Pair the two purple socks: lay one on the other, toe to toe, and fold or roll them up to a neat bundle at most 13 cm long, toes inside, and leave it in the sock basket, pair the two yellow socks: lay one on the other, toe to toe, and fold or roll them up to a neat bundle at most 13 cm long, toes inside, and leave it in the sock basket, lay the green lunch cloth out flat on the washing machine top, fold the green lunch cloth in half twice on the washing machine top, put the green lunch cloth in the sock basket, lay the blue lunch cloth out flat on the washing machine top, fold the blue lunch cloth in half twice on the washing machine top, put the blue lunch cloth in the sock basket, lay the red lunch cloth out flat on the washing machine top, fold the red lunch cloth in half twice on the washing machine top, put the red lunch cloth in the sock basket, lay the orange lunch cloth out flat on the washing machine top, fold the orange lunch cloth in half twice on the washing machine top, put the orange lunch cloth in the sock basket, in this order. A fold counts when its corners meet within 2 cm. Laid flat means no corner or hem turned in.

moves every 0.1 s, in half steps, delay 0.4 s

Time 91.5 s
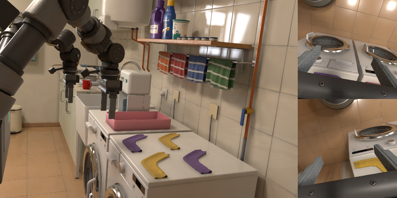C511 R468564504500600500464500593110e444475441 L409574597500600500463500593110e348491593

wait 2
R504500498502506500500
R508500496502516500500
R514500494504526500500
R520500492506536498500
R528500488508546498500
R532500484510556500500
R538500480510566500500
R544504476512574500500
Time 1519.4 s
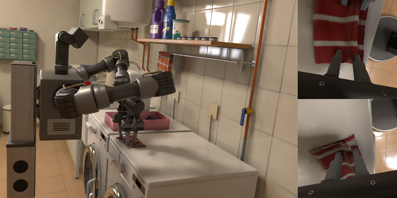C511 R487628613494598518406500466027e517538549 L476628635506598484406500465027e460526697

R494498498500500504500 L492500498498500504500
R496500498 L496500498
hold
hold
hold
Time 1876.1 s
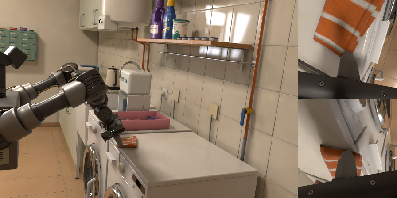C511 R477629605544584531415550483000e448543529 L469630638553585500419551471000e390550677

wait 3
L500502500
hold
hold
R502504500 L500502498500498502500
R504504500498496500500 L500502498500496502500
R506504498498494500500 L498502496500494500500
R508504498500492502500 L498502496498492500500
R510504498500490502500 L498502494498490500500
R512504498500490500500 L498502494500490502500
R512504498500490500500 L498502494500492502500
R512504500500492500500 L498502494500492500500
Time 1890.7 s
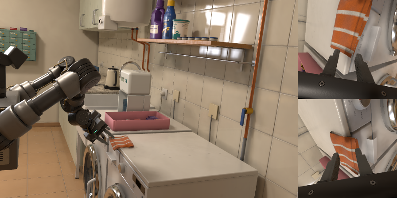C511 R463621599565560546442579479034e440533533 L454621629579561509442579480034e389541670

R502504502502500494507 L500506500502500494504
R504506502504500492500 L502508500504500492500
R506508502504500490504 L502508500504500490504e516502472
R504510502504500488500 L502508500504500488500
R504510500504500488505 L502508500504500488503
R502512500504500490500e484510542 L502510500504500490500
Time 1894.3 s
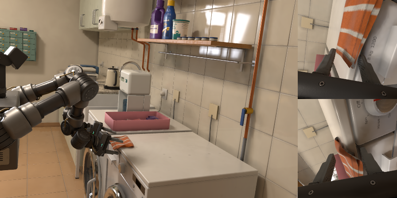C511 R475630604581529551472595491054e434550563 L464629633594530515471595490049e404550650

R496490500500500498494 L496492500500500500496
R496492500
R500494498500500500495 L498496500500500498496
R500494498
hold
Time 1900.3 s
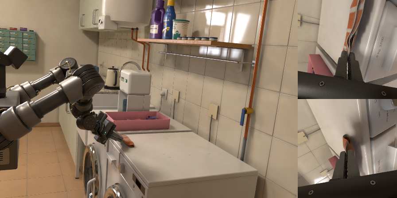C511 R476620603573549548452586483004e444539533 L465620634586550512452586483004e391543670

R512478504494500516500 L512478504494500516500
R512480502494500516500 L512480504494502516500
R512480504496500514500 L510482504496502514500
R510482504496500514500 L510482504496500512500
R510484504496500512500 L510482502496500512500
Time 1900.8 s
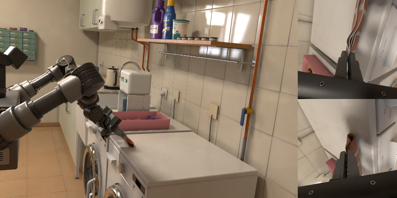C511 R479615605565561545441578480004e445536525 L468615635579561510442578479004e386540673

R508486502496500510500 L508486502496500512500
R506488502498500508500 L506488502496500510500
R504490502498500506500 L504492502
R504494502498500504500e494492500 L504494502
L502498500500500502500
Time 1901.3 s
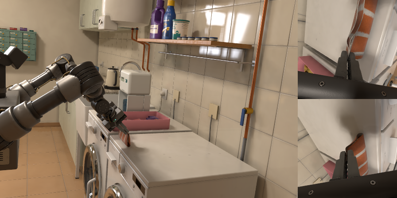C511 R482610605557570542432569476004e445535520 L471610636570571506432569476004e384537674

L500498500
hold
hold
hold
hold
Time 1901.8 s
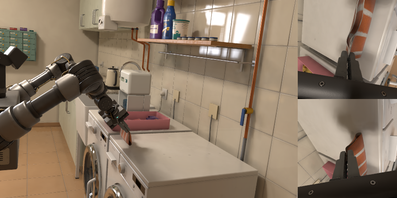C511 R483609606555573542430567476004e444534520 L472609636568573506430567475004e384537673

hold
hold
hold
hold
hold
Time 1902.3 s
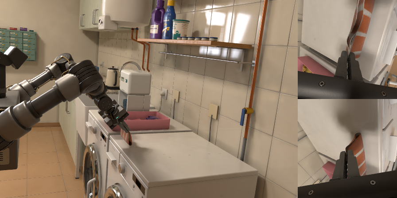C511 R483609606555573541430567476004e444534521 L472609636568573506430567475004e383537673

R498496500 L500498500
R498486500e502488498 L500488500e498482496
R500472500e502472498 L500470500e498466496
R500456500e500458498 L498454500e498456498
R498446500e496452496 L498446500e496454500
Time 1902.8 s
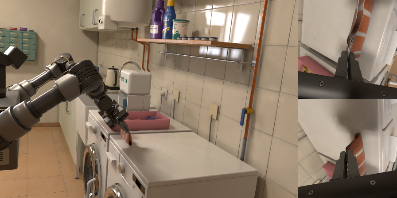C511 R483609606555573541430567476004e444534520 L472609636568573506430567475004e383537673

R498450500e498454496 L500450500e498454500
R500452500e500454498 L500452500e500454500
R500454500e500454498 L500454500e500454500
R500456500e500454498 L500456500e500456500
R500458500e500456500 L500458500e500456500
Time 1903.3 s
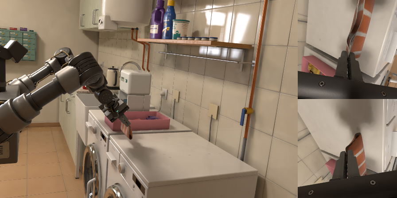C511 R483598606555573542430567476004e444524520 L472598636568573506430567475004e383526673

R500456500e500456500 L500456500e500456500
R500456500e500456498 L500456500e500456500
R500462500e502460500 L500462500e502460500
R500474500e504466502 L500474500e506468502
Le504484502
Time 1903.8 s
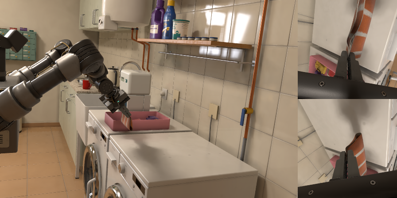C511 R483587606555573542430567476004e444513520 L472587636568573506430567475004e383515673

hold
hold
hold
hold
hold
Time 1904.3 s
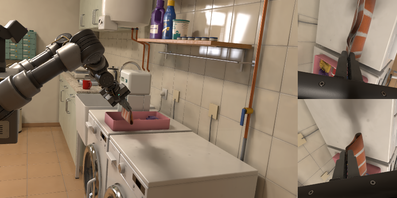C511 R483581606555573542430567476004e444506521 L472581636568573506430567475004e383509673

B505500505
B516500518
R502502504 L502502502 B530501535
L504506508 B542502550
B553503561
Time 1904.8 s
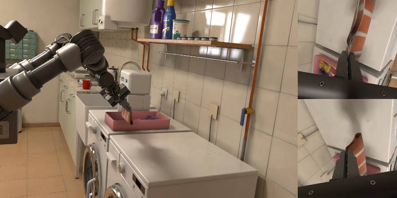C511 R483581606555572542430567475004e445506521 L472581637568573506430567475004e383509673

R502504508 L502504508 B559504568
R498500504 L500500504 B561504571
R496498502500498500500 B559504568
B554503562
L496498498500498500500 B545502552
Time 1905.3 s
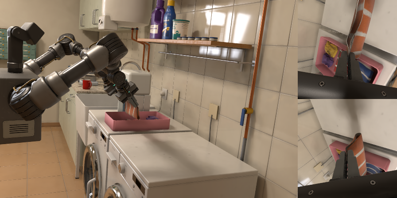C511 R492582646546573551436567463004e471506555 L475581673566573519436567462004e381509692

R498498496 L498498496 B534501538
R498496492 B520501523
hold
R498494488 L498494488
hold
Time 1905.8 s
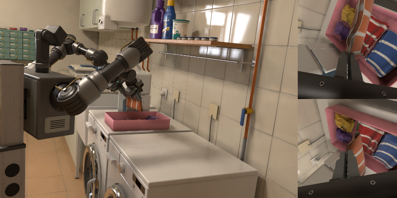C511 R494582691534573560445567449004e492507596 L471582714560573532445567449004e376509712

hold
hold
hold
hold
hold
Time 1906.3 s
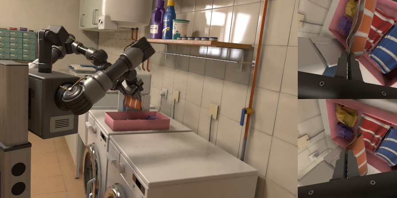C511 R493581691533572561446567449004e493507598 L471581715560573533446567449004e376509713

hold
hold
hold
hold
hold
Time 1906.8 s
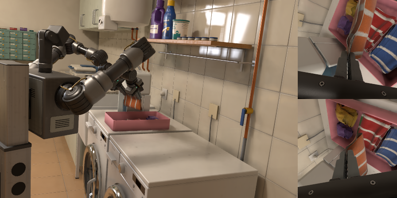C511 R493581692533572561446567449004e493507598 L471581715560573533446567449004e375509713

hold
hold
hold
hold
hold
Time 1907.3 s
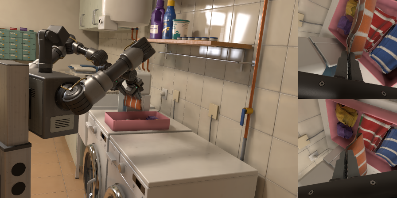C511 R493581692533572561446567449004e493507598 L471581716560573533446567449004e375509713

hold
hold
hold
hold
L500500500
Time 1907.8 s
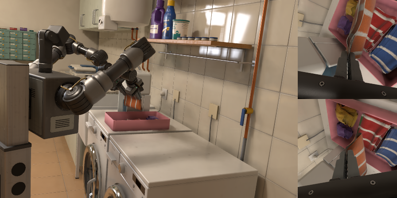C511 R493582692533573561446567449004e493507598 L471581716560573533446567449004e375509713

R500502500500502500500 L502502502500502500500
R500506500500506500500 L504506504500506500500
R500508500498508500500 L506508506498508500500
R498510500498510500500 L508510508498510500500
R498510500498510500500 L508510508498510500500
R500512498498512502500 L510512508500512502500
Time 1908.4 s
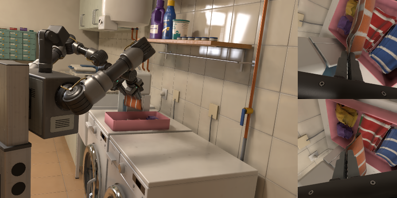C511 R494582692533572560446567450004e493507599 L471582716560573533446567449004e375509714

R500514498498514502500 L512512506500514502500
R500516498500514502500 L512514508498514500500
R500516500500514500500 L510516508498514500500
R500516500498514500500 L510516510498512500500
R500516500498514502500 L510516508498512502500
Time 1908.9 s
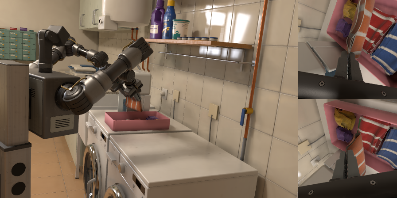C511 R493584692538573556441566453004e490507602 L473584718562574527441566453004e374512716

R498516500498512502500 L510516506498512502500
R500516500498510502500 L510516506500512502500
R500516500498508502500 L510516506500510502500
R500516500500508502500 L508516506500508502500
R500518500500508502500 L508518504498508502500
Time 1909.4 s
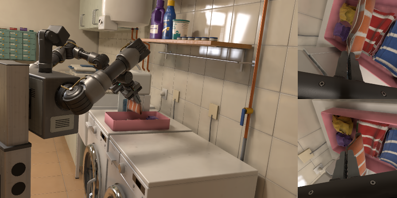C511 R493589692544575550435565461004e487509609 L476589720564575518435565460004e374518720

R500520500500508502500 L508520504498508502500
R500522500498508502500 L508522506500508502500
R500522500498508502500e488508518 L506524504500508502500
R500522500498508502500 L508522504500508502500
R498522500500508502500 L508522504498508502500
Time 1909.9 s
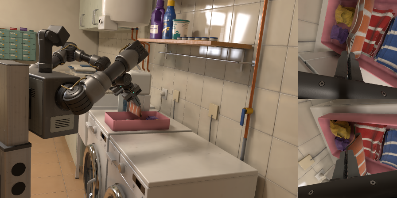C511 R493593692546576546431563466004e485512613 L479593721564576512431563466004e375522722

R498522500500508502500 L508522504498508502500
R500522500500508502500 L506520504500508502500
R500520502498506502500 L506518504500506502500
R500518500498506502500 L504518502500504502500
R500514500500506502500 L504516502500504502500
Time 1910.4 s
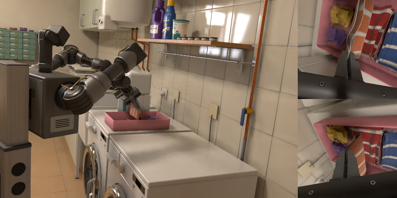C511 R493599692548577542427562470004e483515617 L480599722563577507427562470004e377527723

R500512500 L504512502500504502500
R500508500500502502500 L504508502
R500506500 L502506500500502500500
hold
hold
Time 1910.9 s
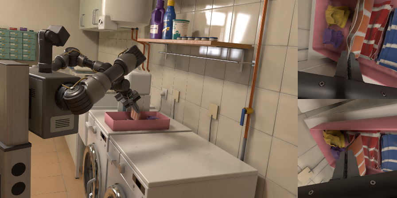C511 R493604693549578539425561474004e483518620 L482603723562578504425561473004e379529723

hold
L500502500
R500504500 L500504500
R500506500 L500506500498500502500
R498510500 L498508500
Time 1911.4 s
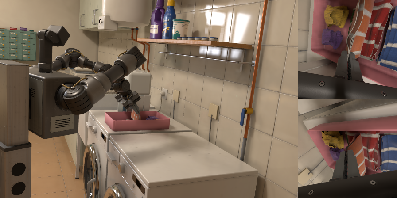C511 R493605693549578539424560474004e483518620 L482604723562578503425561474004e380530724

R498510498500502502500 L498510500
R498512498 L498510500500500502500
R500510500500500502500 L500510498
R500510500 L500510498
R500510498498500502500 L498510498500500502500
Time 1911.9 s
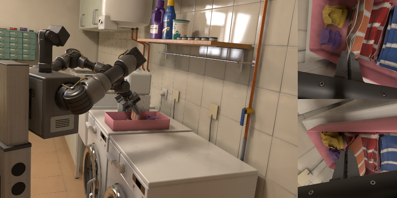C511 R493606693549578539424560474004e483520620 L482606724561579502424560474004e380531724

R496510498 L496508500
R494508498 L494508498
R492508498500500502500 L494508498
R492508496 L492508496500500502500
R492508496 L492508496
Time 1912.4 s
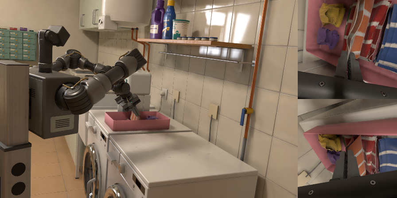C511 R493609693548579538423559474004e484521621 L482609723560580502423558474004e381532724

R492508496500500502500 L490508496
R490508498 L490510498
R490508498 L490510498498500502500
R490508496 L492510496
R492508496 L492508496
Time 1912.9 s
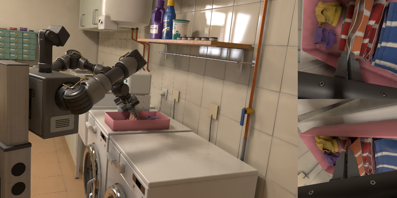C511 R491611692547580538423558473004e484522622 L480611723559580502423558474004e380533725

R490510496498500502500 L490508496
R490510496 L488508496500502502500
R488510496e494498504 L488510496
R490508496500500502500 L490510496500500502500
R490508496 L490508496
